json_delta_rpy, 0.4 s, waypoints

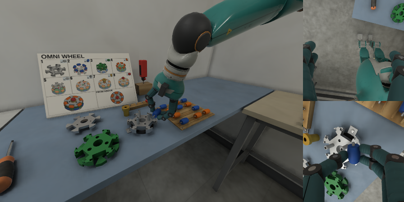R 399 -271 82, 38 0 -92, -87 -33 -36, 17, tips 0 -17 145, 12 17 146, -12 17 146. L 362 240 451, 0 0 -100, 0 -100 0, 126, tips 0 75 145, 12 -74 147, -12 -74 147. Base. Head -40 26. Camera 178 -59 269, 69 -58 -43, -64 -77 0

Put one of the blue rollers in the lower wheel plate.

{"right": {"position": {"x": 1.2, "y": 14.0, "z": -26.3}, "rotation": {"roll": 0.1, "pitch": -2.0, "yaw": 2.0}, "grip": 0.02, "thumb": {"thumb_x": 0.0, "thumb_y": 9.3, "thumb_z": -3.3}, "index": {"index_x": 0.0, "index_y": -8.6, "index_z": -2.9}, "middle": {"middle_x": 0.0, "middle_y": -7.8, "middle_z": -2.4}}, "left": {"position": {"x": -0.4, "y": -0.3, "z": 1.3}, "rotation": {"roll": 0.0, "pitch": -0.1, "yaw": 0.0}}, "base": {"forward": 0.1, "left": -0.1, "turn_left": 0.0}}
